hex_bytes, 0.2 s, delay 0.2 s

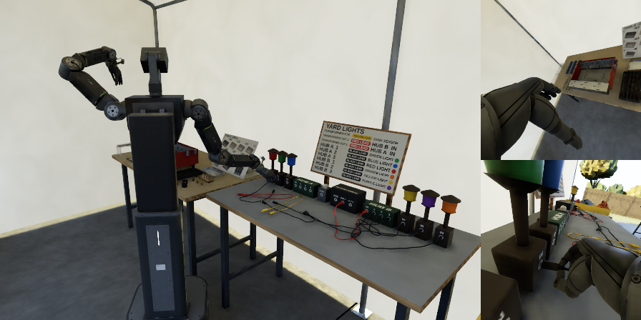R 222 712 1942, 50 84 20, 55 -14 -82, 0, tips 12 31 89, 16 43 91, 6 38 53, -8 35 48, -18 34 43. L -755 105 2050, 0 100 0, 6 0 -100, 81, tips 13 10 103, 18 -89 104, 3 -90 105, -11 -90 102, -24 -88 86. Base. Camera 1570, 0 28 96, 100 0 0

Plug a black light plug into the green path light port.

800800800800800800FFF8008008008008008008008008008008008008008008007FB803800800800800000800800800800800800800800800800800800800800800800800800
